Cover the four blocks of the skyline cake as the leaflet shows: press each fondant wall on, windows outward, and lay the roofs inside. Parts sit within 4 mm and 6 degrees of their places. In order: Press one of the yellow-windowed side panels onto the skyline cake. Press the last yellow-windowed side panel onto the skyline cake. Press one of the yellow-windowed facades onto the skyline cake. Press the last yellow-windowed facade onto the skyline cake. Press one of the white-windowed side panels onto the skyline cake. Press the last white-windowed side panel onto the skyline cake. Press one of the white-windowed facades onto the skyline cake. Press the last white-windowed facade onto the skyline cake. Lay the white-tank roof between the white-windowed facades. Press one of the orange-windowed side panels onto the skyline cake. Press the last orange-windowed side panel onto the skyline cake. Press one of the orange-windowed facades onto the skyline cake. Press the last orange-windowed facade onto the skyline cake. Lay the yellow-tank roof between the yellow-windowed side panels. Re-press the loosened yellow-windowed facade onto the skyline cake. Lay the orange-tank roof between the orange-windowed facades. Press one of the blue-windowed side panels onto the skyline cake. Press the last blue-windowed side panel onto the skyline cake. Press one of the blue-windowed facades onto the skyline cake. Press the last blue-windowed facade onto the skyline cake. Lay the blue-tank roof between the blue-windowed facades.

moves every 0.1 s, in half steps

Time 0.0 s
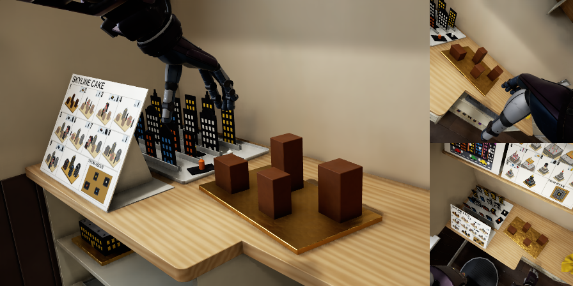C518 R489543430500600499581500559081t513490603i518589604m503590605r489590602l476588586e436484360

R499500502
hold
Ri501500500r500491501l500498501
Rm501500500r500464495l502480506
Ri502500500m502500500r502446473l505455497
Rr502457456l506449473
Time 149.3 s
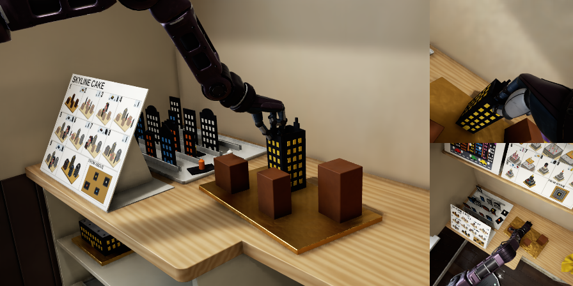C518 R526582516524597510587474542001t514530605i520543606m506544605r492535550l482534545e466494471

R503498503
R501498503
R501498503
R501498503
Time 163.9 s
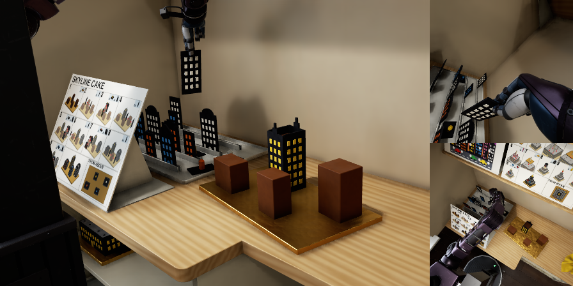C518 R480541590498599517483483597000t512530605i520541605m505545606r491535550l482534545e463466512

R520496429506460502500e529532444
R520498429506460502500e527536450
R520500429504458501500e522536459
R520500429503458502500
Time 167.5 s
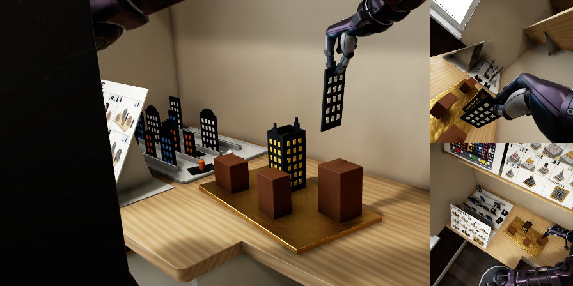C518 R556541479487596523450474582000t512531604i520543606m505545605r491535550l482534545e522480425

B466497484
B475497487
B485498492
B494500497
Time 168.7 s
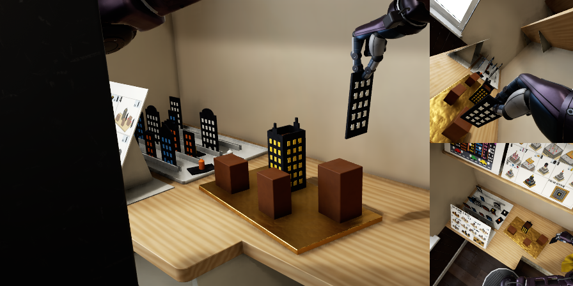C518 R563541467488596523452474584000t513531604i520543606m505545605r491535550l482534545e529480411

hold
hold
R494522504500508500500
R492546508501514498500
R494564508501516498500
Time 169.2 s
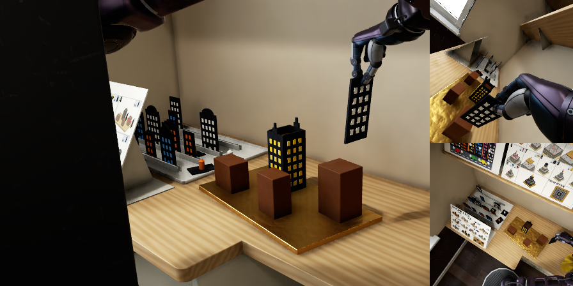C518 R563545468489596524456474586000t513531604i520543606m505545605r491535550l482534545e529482410

R497570507499510497500
R496584505499506497500
R494594504
R495596502
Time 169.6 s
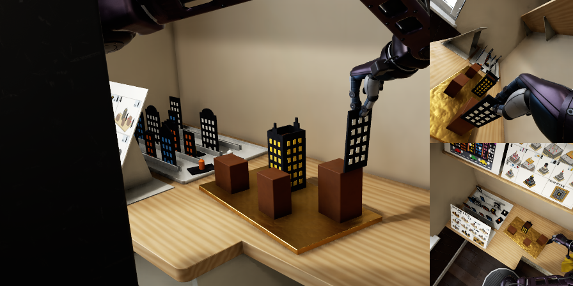C518 R563561469491597525460474588000t513531604i520543606m505545605r491535550l482534545e531490410

R497592501
R497580501
R496566500
R496552498
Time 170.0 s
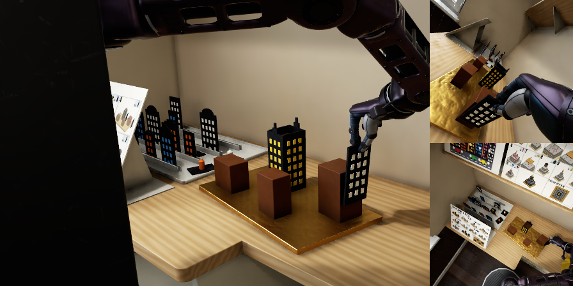C518 R563578469491597525460474588000t513531604i520543606m505545605r491535550l482534545e533502413

R499538497
R498522499
hold
hold
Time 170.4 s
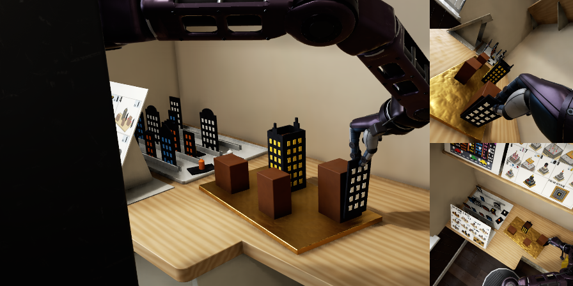C518 R563583469491597525460474588000t513531604i520543606m505545605r491535550l482534545e534507414

hold
hold
hold
hold
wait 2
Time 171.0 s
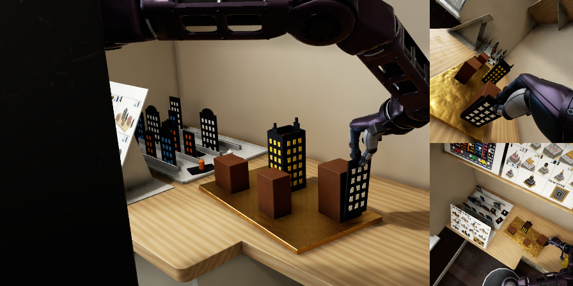C518 R563583469491597524460474588000t513531604i520543606m505545605r491535550l482534545e534507414

R496498505503500503500
R494498508505500504500
R493500512508500506500
R491500511508500506500
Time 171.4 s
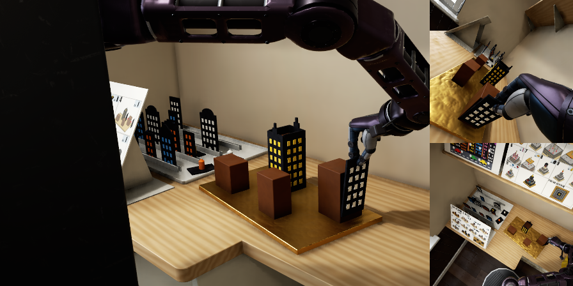C518 R562583470488595528461470587000t513531604i520543606m505545605r491535550l482534545e534508414

R492502509510500507500
R492504508511500505500
R493508506507500503500
R494510504
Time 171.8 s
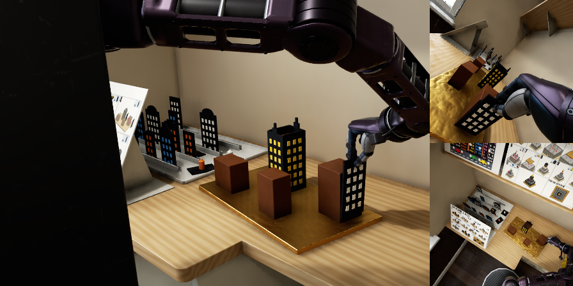C518 R561584472486593533462464585001t513531604i520543606m505545605r491535550l482534545e533513414

R495510502
R496510500
hold
R497502501
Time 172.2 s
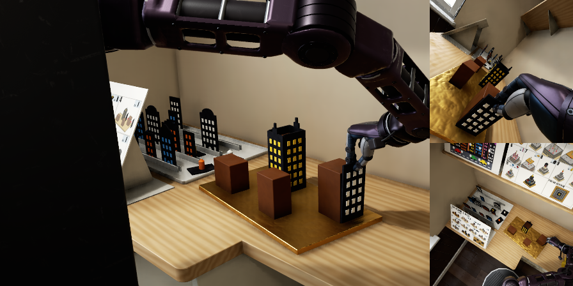C518 R561586472486593533462464585001t513531604i520543606m505545605r491535550l482534545e533514414

hold
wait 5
R495498502
R491498505
R491498507
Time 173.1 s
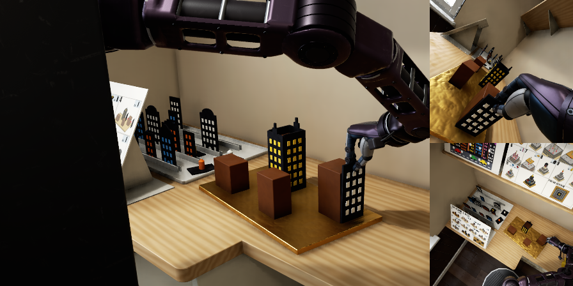C518 R561586472486593533462464585001t513531604i520543606m505545605r491535550l482534545e533514414

R493498506
R496498505
R493498506
R492498508
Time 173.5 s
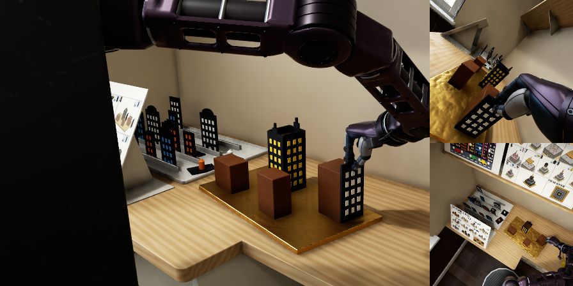C518 R561586473486593533462464585001t513530604i520543606m505545605r491535550l482534545e533514414

R492498508
hold
Rm500499500
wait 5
Rt501505499i500498500
R494498504t500501500i500501500m500501500
Rt500498500i500502500m500502500
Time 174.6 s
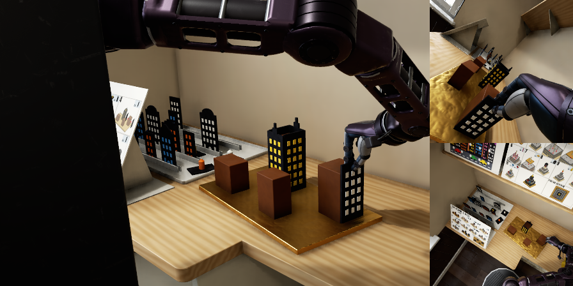C518 R560586473486593533462464585002t512528605i520542605m505544605r491535550l482534545e533514414

R497500501t500497500i500505501m500505500
Rt501497499i500504500m500505500
Ri500504500
Ri500506500
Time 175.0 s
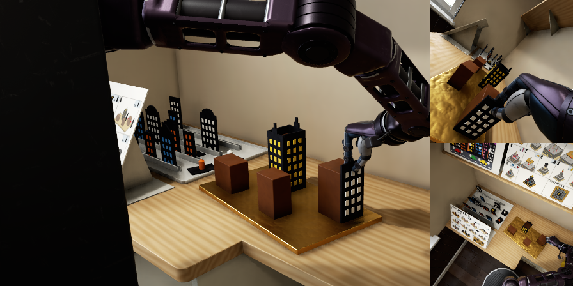C518 R560586473486593533462464585009t513524604i519542605m505549605r491535550l482534545e533514415

R496498500501500498500
Rt500503500i500509500m500502500r500500502l500500501
Rt500500501i501509500m500505500r500499502
Ri501506500m500504500r500498503l500500501
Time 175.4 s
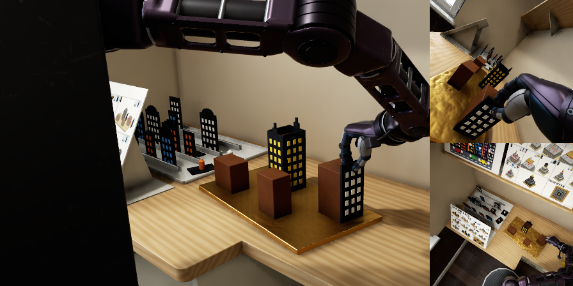C518 R560586473486593534462464585014t513525604i519551606m505552605r491534551l482534546e533514414

Rt500499500r500499503l500500501
Rr500500502l501498503
Rt500497500i500504500m500504500l501499504
Rr500500501l501499502
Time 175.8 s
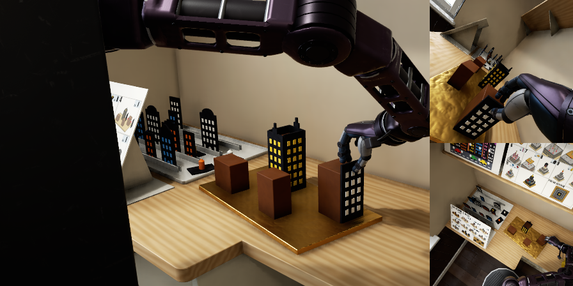C518 R560586473486593534462464585020t513523605i520556606m505556605r491533554l482533549e533514414

Rr500500501l500500501
Rr500500501l500500501
hold
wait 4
R496476500t500501500i500499500m500499500
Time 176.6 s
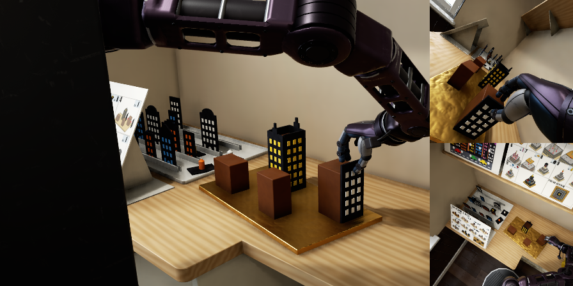C518 R560586473486593534462464585024t513521605i520558606m505558605r491533555l482533550e533514414

R496456500
R496448500498506499500
R496454500497512501500
R497464501496522500500
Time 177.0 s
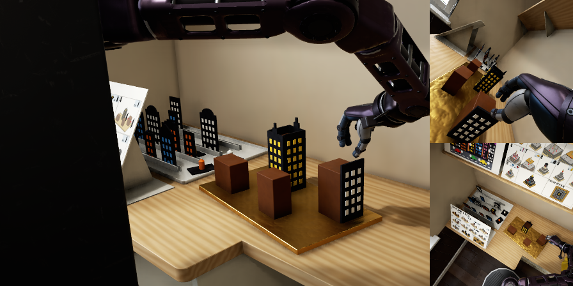C518 R560577473488594533466465587022t513522605i520557606m505557605r491533555l482533550e533506411

R497472503494530499500
R495474502492538499500
R494472504491540501500
R495474507491540501500
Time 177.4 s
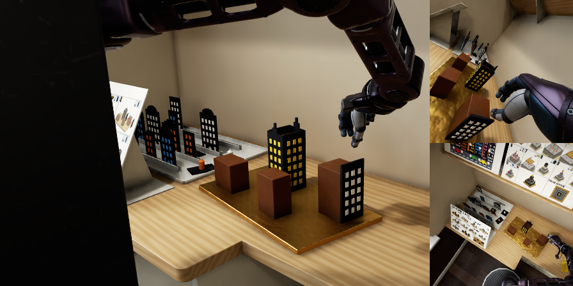C518 R560572473496595529488470595022t513522605i520557606m505557605r491533555l482533550e531497405

R497480512491538501500
R501486518490536502500
R504490526492536503500
R508492536492536503500
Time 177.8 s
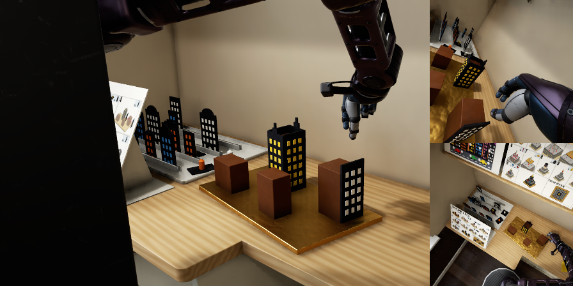C518 R560570476500597525509475596022t513522605i520557606m505557605r491533555l482533550e530490405

R510496543492538503500
R507498549492540503500
R506498553492542503500
R510498554491542505500
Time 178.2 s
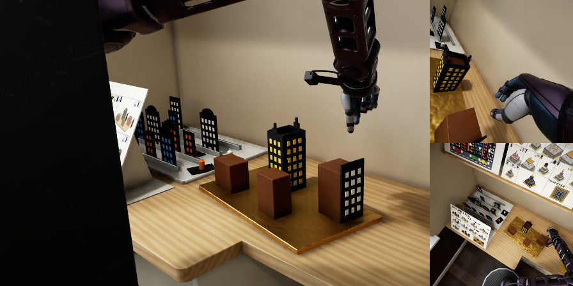C518 R563569485503598519535481592022t513522605i520557606m505557605r491533555l482533550e531488411

R513498556491542505500
R519498558493542506500
R522498560493542506500
R525498563495542507500e498482601
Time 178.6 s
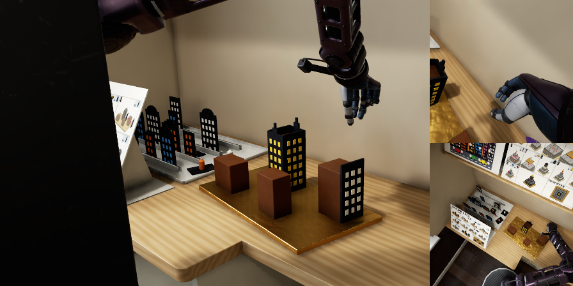C518 R567569498503599512563489577022t513522605i520557606m505557605r491533555l482533550e532485425

R529500565495540507500e492486610
R532498568495540507500e486492616
R534498569494542508500e480504613
R535498567497540507500e483520597
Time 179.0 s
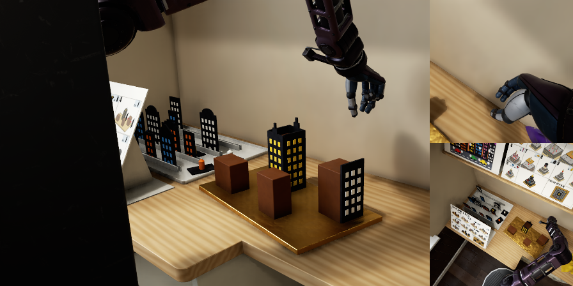C518 R574569511500600508582496557022t513522605i520557606m505557605r491533555l482533550e530483446

R531498561499536508500
R527498553499532506500
R521498544499526506500
R509498525499516502500
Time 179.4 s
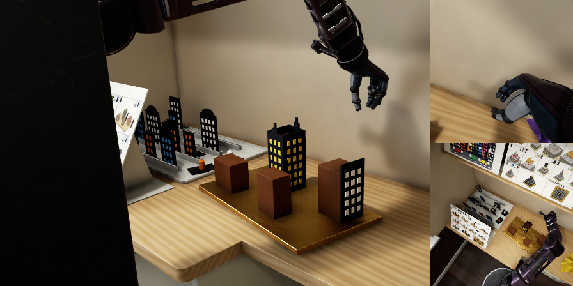C518 R579569521496600507592501540022t513522605i520557606m505557605r491533555l482533550e529491457

R502498510
hold
R496498498
hold
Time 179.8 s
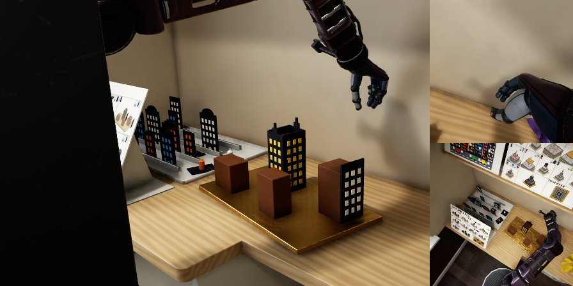C518 R579569521497600507592500538022t513522605i520557606m505557605r491533555l482533550e528492458

hold
B503501501
B512502504
R496498500500500500500 B524504509
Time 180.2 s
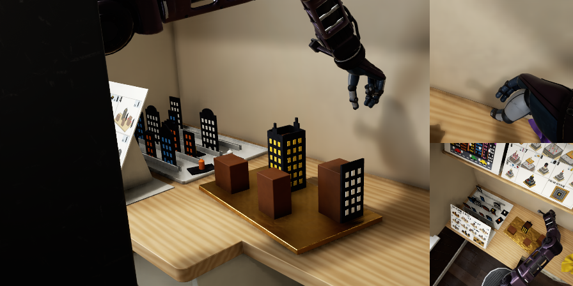C518 R577569524497600508592500539022t513522605i520557606m505557605r491533555l482533550e527492460

B537506513
B548508517
B557510520
B561512522
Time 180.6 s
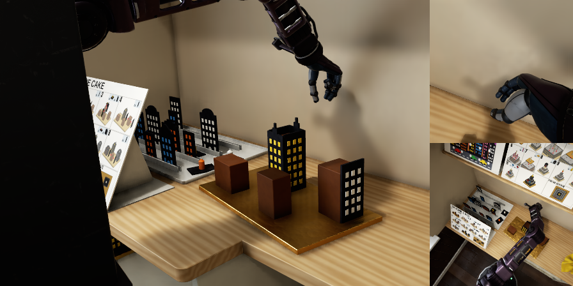C518 R557569550496600507590500544022t513522605i520557606m505557605r491533555l482533550e512492480

B563512523
B563512523
B558511521
B552509519
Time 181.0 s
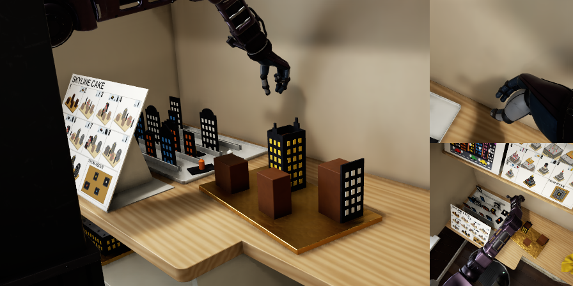C518 R530569579496600506587500549022t513522605i520557606m505557605r491533555l482533550e490492507

B543507516
R501498494 B533506512
B519504507
B509501503
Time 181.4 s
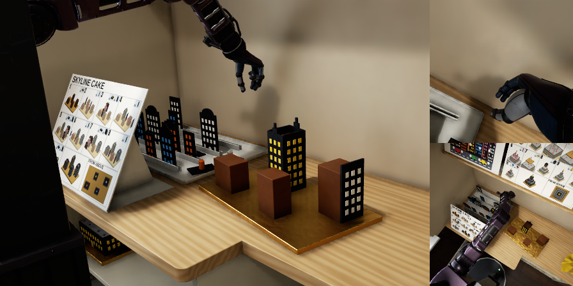C518 R517569592496600506585500552022t513522605i520557606m505557605r491533555l482533550e478492521

B509499503
B520499507
B534498512
B546498516
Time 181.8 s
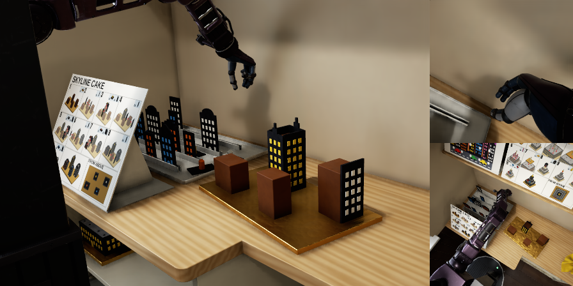C518 R512569600495600507584500554022t513522605i520557606m505557605r491533555l482533550e472493530

B555497520
B561497521
B565497522
B565497522
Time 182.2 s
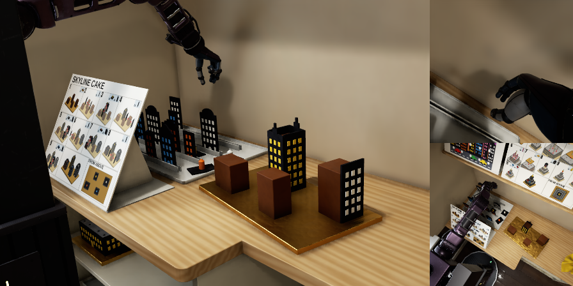C518 R484569633495600506580500559022t513522605i520557606m505557605r491533555l482533550e453492556

B560497522
B555498520
B547498517
B535498512
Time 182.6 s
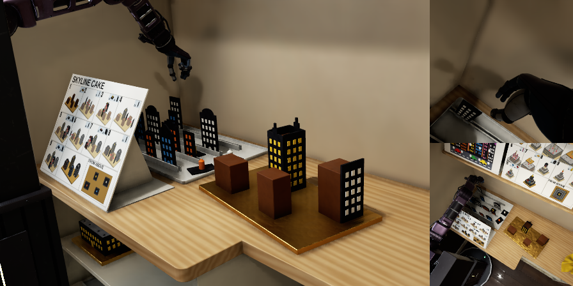C518 R463569655495600506577500563022t513522605i520557606m505557605r491533555l482533550e433492579

B522498508
B510499503
hold
hold
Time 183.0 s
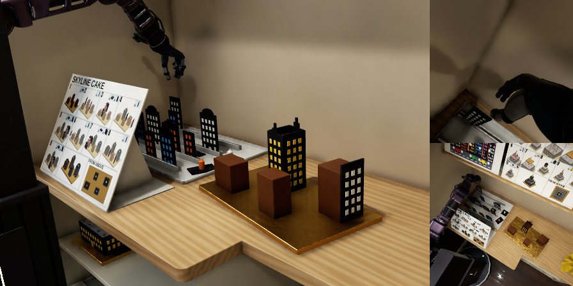C518 R458569661495600506576500564022t513522605i520557606m505557605r491533555l482533550e429492585

hold
hold
hold
hold
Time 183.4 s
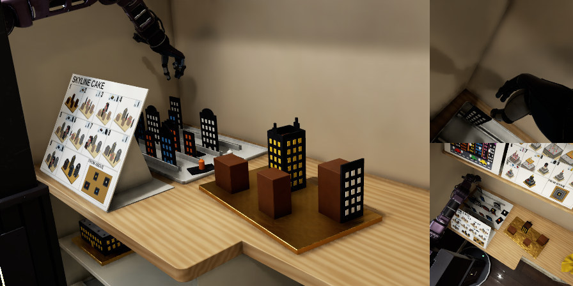C518 R458569661495600506576500565022t513522605i520557606m505557605r491533555l482533550e429492585

hold
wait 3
R497498497
hold
hold
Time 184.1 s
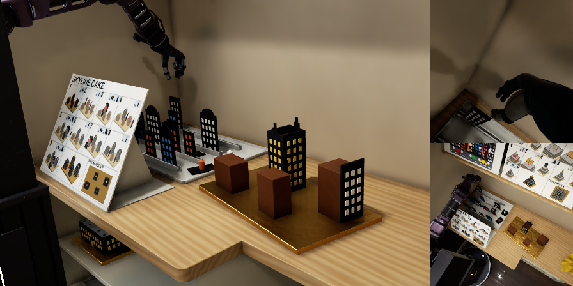C518 R458569661495600506576500564022t513522605i520557606m505557605r491533555l482533550e429492585

R494520498
R493542499
R492560501
R492564501501502498500
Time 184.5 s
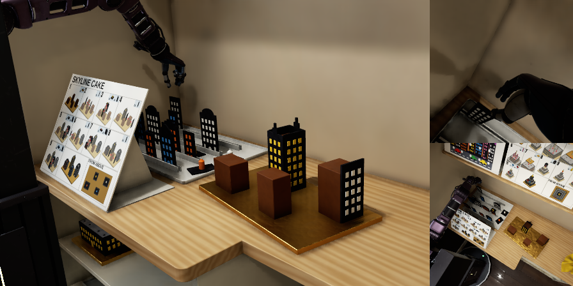C518 R457577661495600506576500565022t513522605i520557606m505557605r491533555l482533550e428496587

R491560498
R494552498
R497540497
R498530499
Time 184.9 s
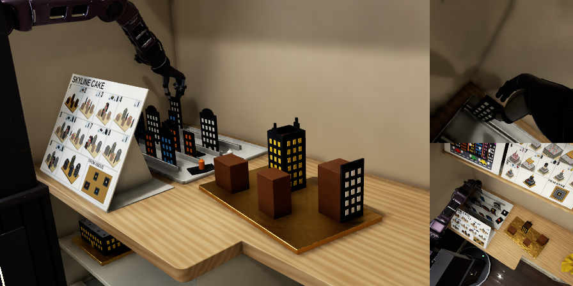C518 R457586661495600506577500564022t513522605i520557606m505557605r491533555l482533550e426504589

R498516499
hold
hold
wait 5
Rt500506500i500494500m500495500
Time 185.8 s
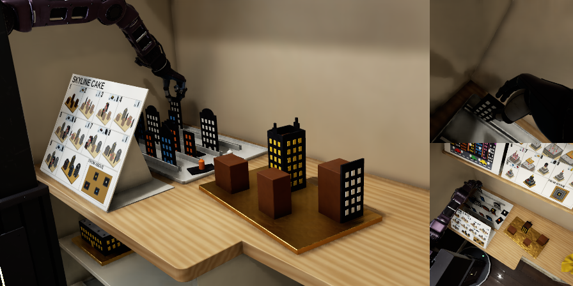C518 R457588661495600506577500564022t513522605i520557606m505557605r491533555l482533550e425506590

hold
Rt500506500i500494500m500495500
Rt500506500i500494500m500495500
Rt500505500i500494500m500495500
